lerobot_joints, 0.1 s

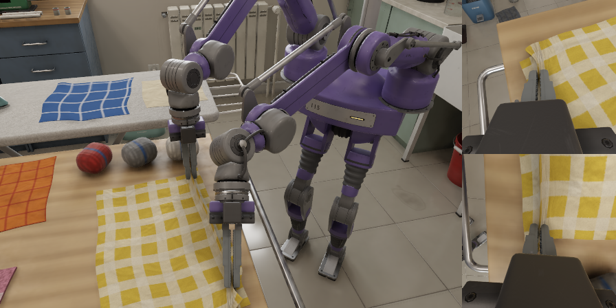R joints 4 44 116 8 79 -50, 635 -187 875, 13 13 -98, 71 -70 0, 3. L joints -17 72 102 -43 58 64, 833 54 876, 63 40 -66, 54 -84 1, 4. Torso joints 330. Camera 1156 252 1433, -68 -43 -59, -53 85 0
{"right_j1.pos": 3.7, "right_j2.pos": 43.7, "right_j3.pos": 116.3, "right_j4.pos": 8.1, "right_j5.pos": 79.0, "right_j6.pos": -50.0, "right_grip.pos": 4, "left_j1.pos": -17.2, "left_j2.pos": 72.2, "left_j3.pos": 102.2, "left_j4.pos": -43.4, "left_j5.pos": 58.0, "left_j6.pos": 64.1, "left_grip.pos": 5, "t1.pos": 330.1}

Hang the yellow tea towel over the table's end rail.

{"right_j1.pos": 3.6, "right_j2.pos": 42.6, "right_j3.pos": 115.7, "right_j4.pos": 8.1, "right_j5.pos": 78.9, "right_j6.pos": -49.9, "right_grip.pos": 6, "left_j1.pos": -17.1, "left_j2.pos": 70.9, "left_j3.pos": 102.5, "left_j4.pos": -43.1, "left_j5.pos": 58.2, "left_j6.pos": 63.9, "left_grip.pos": 7, "t1.pos": 329.7}
